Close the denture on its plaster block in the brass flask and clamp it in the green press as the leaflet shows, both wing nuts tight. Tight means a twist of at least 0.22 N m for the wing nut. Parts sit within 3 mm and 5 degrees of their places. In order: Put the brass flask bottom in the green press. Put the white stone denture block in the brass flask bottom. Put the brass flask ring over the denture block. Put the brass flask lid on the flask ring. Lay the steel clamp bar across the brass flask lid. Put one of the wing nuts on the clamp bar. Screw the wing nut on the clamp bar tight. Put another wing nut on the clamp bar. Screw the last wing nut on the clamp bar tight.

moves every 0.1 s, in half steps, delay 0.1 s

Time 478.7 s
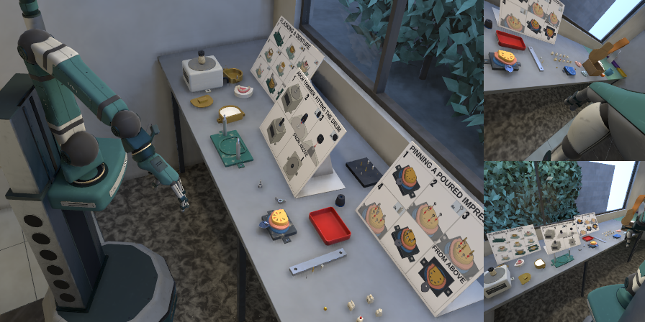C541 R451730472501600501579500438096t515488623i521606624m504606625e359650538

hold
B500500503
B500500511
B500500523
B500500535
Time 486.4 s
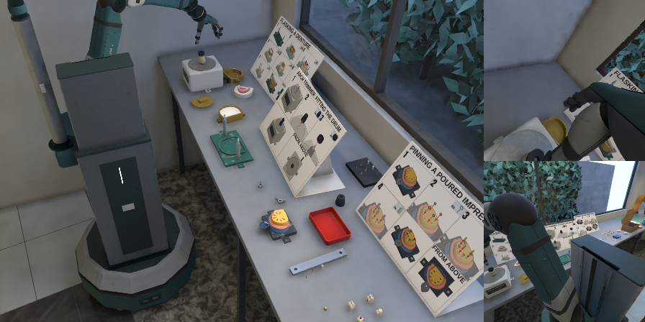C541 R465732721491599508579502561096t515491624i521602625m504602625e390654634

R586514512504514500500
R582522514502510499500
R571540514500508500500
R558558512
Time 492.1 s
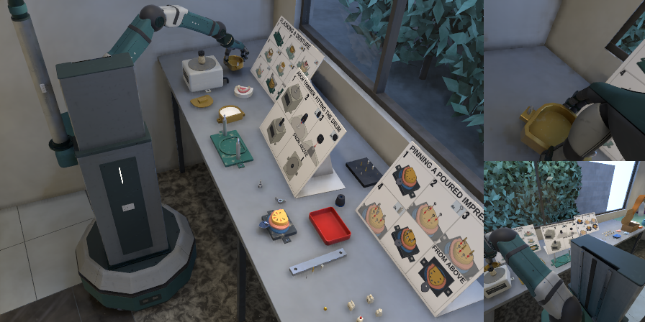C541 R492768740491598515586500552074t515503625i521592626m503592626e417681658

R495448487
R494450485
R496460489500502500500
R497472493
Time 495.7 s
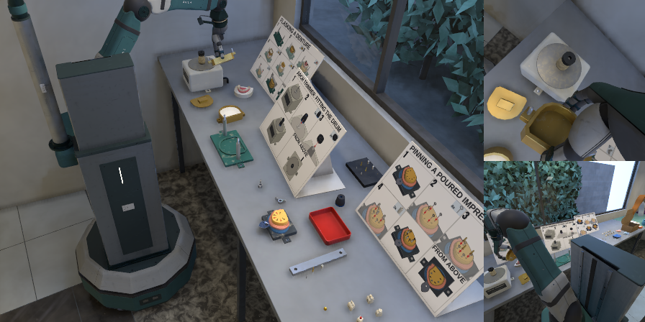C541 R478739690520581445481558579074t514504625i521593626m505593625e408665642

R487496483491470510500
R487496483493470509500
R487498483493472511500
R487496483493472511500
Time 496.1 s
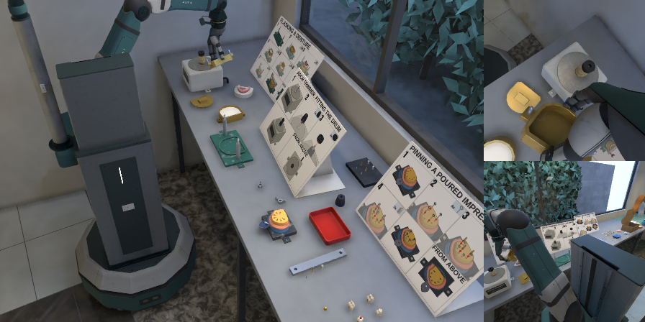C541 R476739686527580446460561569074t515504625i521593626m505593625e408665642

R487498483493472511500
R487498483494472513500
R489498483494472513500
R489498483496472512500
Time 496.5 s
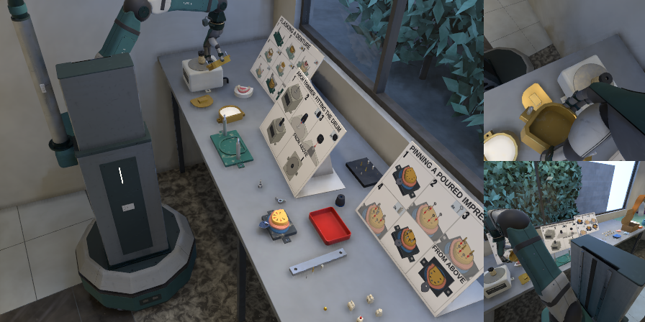C541 R474739683531580448441559555074t515504625i521593626m505593625e408665642

R487498483497472514500
R485496484497472514500
R488498485497472514500
R488500485497472516500
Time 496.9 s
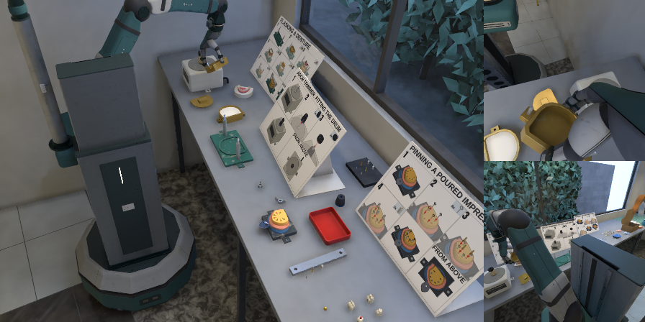C541 R472740679534582453425553539074t515504625i521593626m505593625e408665641

R488500485497472516500t504537495m500485499
R488500485499474515500
R487498483499474515500
R489498483500474517500
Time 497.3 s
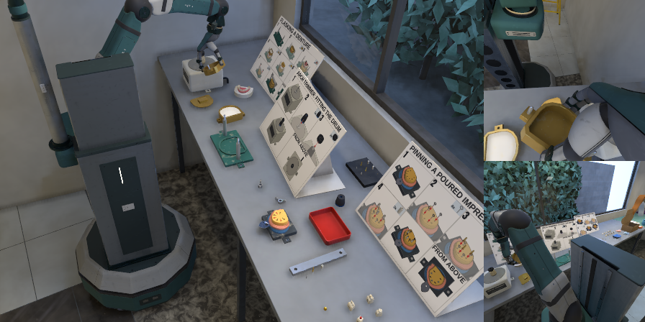C541 R470741675533585460413544521074t515504625i521593626m504593625e409665641

R490498485500474517500
R488500485501474519500
R488500485503474518500
R490502485503476518500
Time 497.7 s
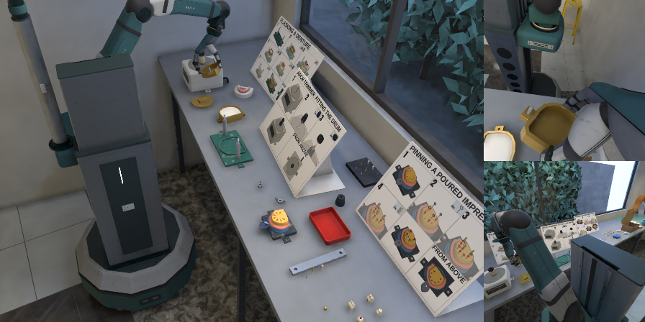C541 R467742672528590467405531503074t516504625i521593626m504593625e410665641

R491502486503476518500
R491502486505476519500
R491502486505476519500
R491502486505476519500
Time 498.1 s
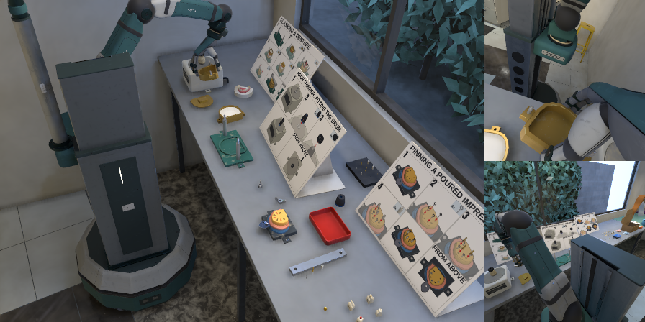C541 R465743669520595474403517485074t516504625i521593626m504593625e411666640

R491504488506478521500
R491504488506478521500
R495502491506484517500
R495500493504488511500
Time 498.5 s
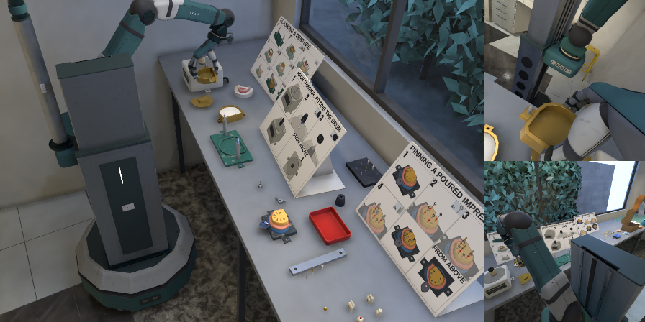C541 R463745666509598481405503469074t516504625i521593626m504593625e413667641

hold
hold
hold
Rt501537495 B497500500
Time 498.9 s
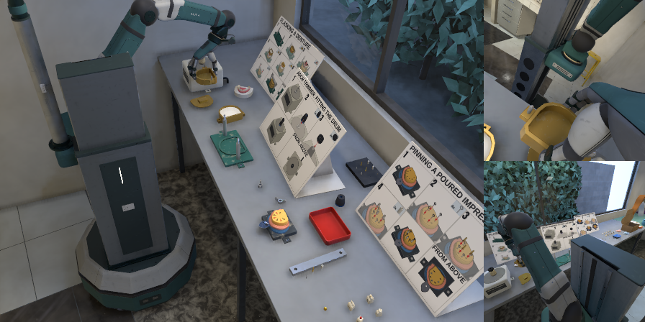C541 R463745666506598483406500466074t516504625i521593626m504593625e414668641

B490500500
B479500500
R500496496502500499500 B467500500
B457500500
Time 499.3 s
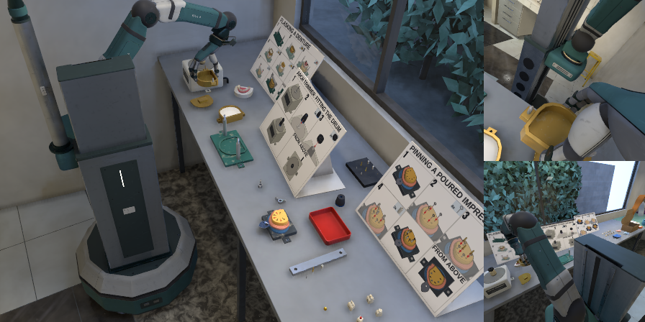C541 R465745660506598483406500466074t516504625i521593626m504593625e416668636

B449500501
B442500501
B437500500
B435500500
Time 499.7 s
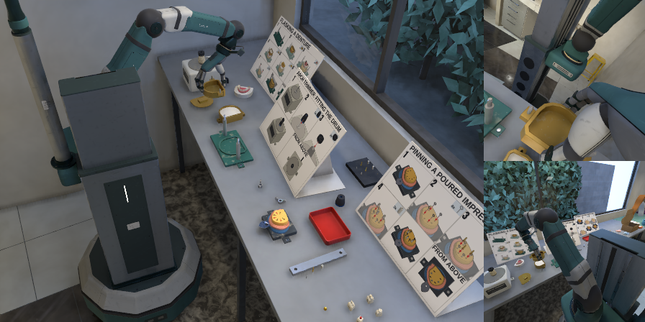C541 R474745638506598483406500466074t516504625i521593626m504593625e424668616

B435500500
B437500500
B441500500
B446500500
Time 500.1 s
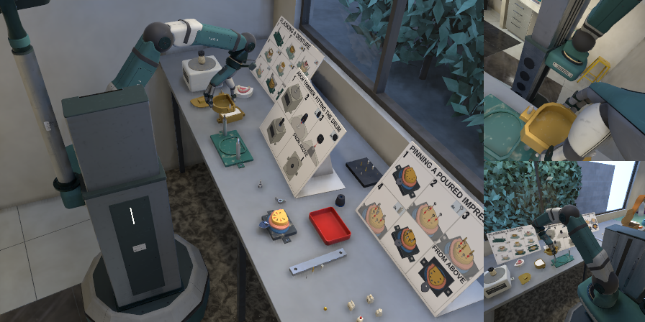C541 R484745612506598483406500466074t516504625i521593626m504593625e434668590

B454500500
B463500500
B473500500
B484500500
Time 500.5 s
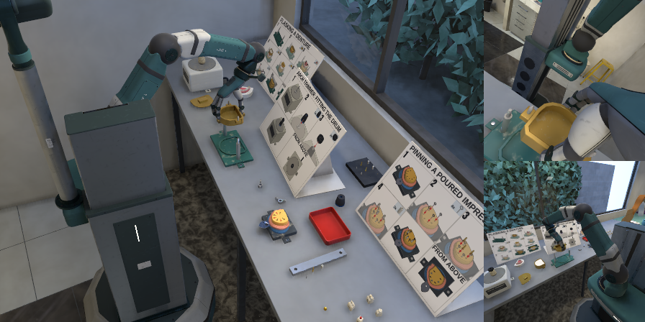C541 R491745594506598484406500466074t516504625i521593626m504593625e442668571

hold
hold
hold
hold
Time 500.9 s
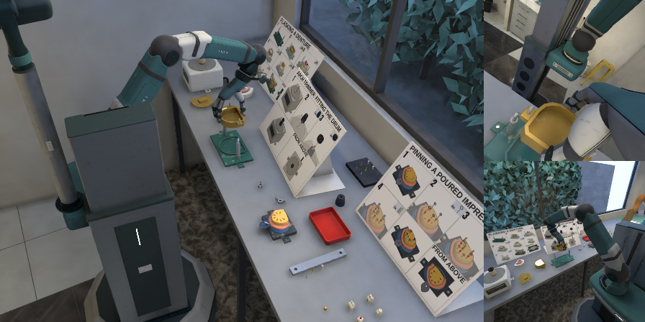C541 R492745592506598483406500466074t516504625i521593626m504593625e443668567

R500504500
R498516501
R498530501
R500542500
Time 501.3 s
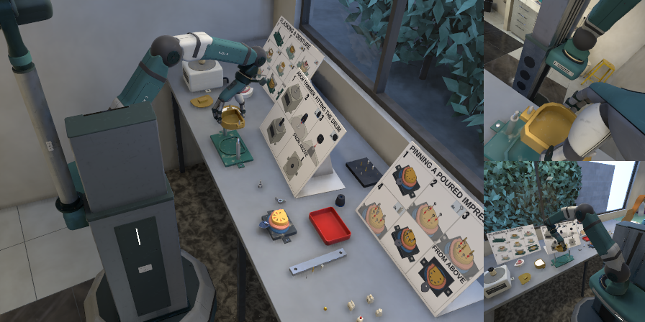C541 R492748592506598483406500466074t516504625i521593626m504593625e444668567

R500548500
R498548501
R498548501500498500500
R498550501
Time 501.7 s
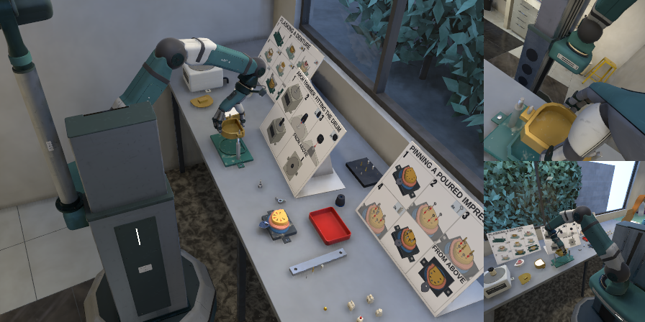C541 R492760592506598483406500466074t516504625i521593626m504593625e446671569

R500550500
R502546499
R502534499
R502522499
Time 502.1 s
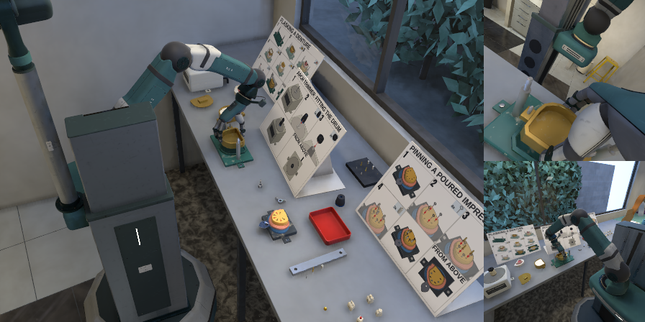C541 R492771593506598483406499465074t516504625i521593626m504593625e450675572

R500508500
hold
hold
Rt501537495
R499496498500500500500
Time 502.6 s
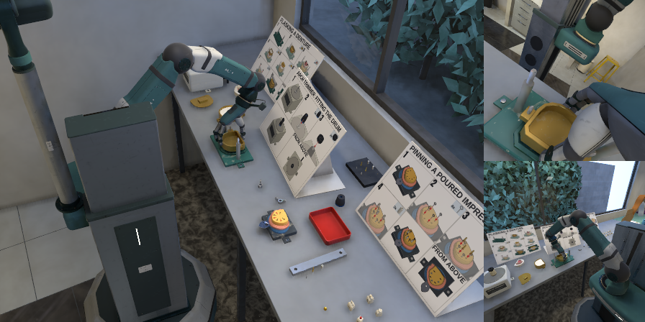C541 R492774593506598483406500465074t516504625i521593626m504593625e451677572

R497498499
R497500499
R497500499
R499500498
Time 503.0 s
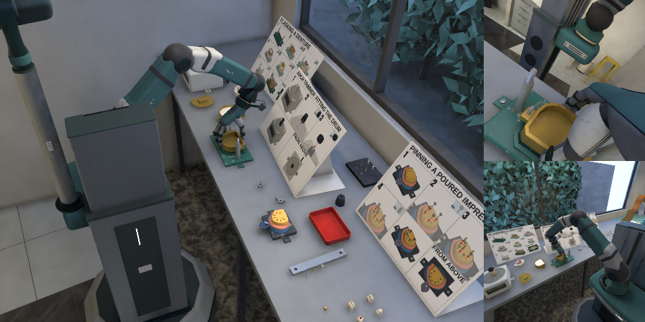C541 R492774592506598483406500465074t515504625i521593626m504593625e451677572

R500500500
R500500500
R500500500
R500500500
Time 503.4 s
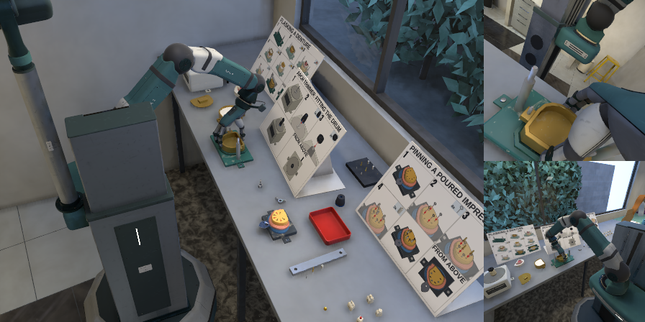C541 R492775592506598483406500465074t515504625i521593626m504593625e451677573

R500500500
R500500500
R499502498
hold
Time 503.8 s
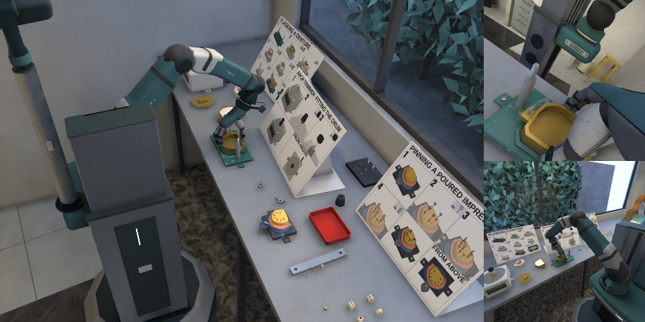C541 R492776592506598483406500465074t515504625i521593626m504593625e452678573

R500500500
R498502501
hold
hold
R500496500
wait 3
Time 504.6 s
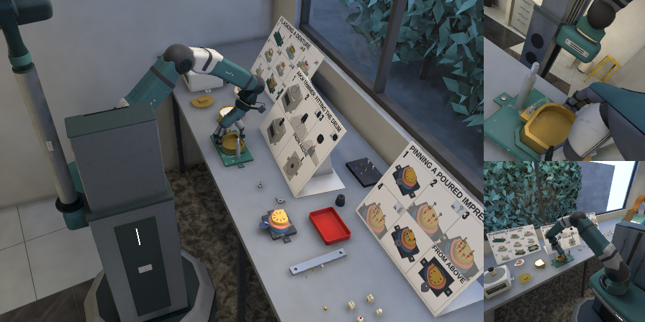C541 R492777592506598484406500465075t515503625i521593626m504593625e452678573

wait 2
R500500500t501525498i499484500m501491499
Rt500506500i500496500m500498500
Rt500499500i500502500m500502500
Rt500497500i500504500m500504500
Rt500493500i500506500m500506500
Rt500490499i500508499m500508500
Ri500504500m500506500
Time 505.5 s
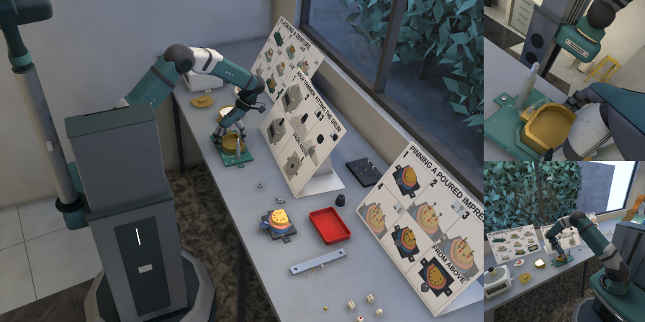C541 R492776592506598483406500465083t515499625i521598626m504597625e452678573

Rt500496500m500503500
hold
hold
hold
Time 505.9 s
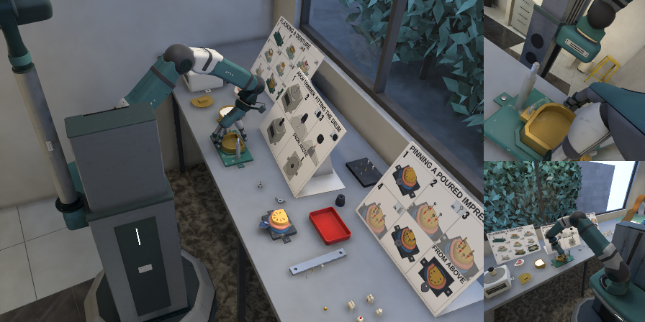C541 R492777592506598483406500465096t515491624i521602625m504603626e452678573

Ri500501500
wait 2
R500482500
R500460500
R498436501
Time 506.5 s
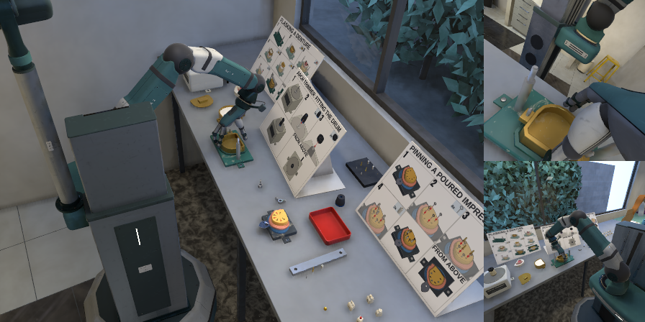C541 R492774592506598483406500465096t515491624i521601626m504603626e451677573

R498418501
R500410500
R500410500
R501420502498506494500
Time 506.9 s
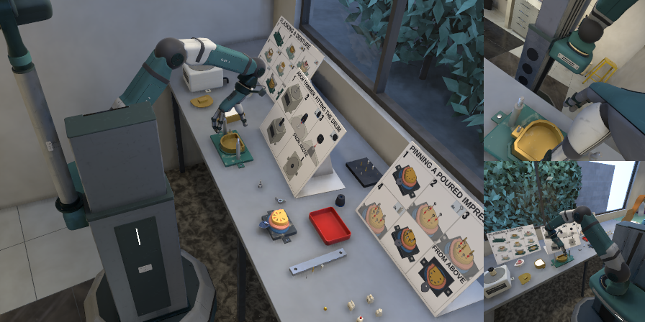C541 R492756592506598484406500465096t515491624i521601626m504603626e446671569

R499436503495514487500t500506501i500498500m500496500
R498458501493522481500i500493500
R500474500492526479500t500505500m500496500
R501484502494526479500t500503500i500501499m500495500
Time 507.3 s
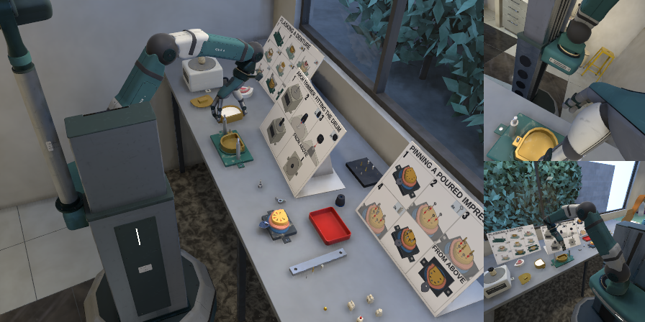C541 R492744592515597479403510476086t515497625i521595627m504599625e441666566

R501488504494526479500i500500499
R501490502494528479500t500507501i500497500
R503492501496530478500t500501500i500498500
R503494501497528480500t500509501i500496501m500496500
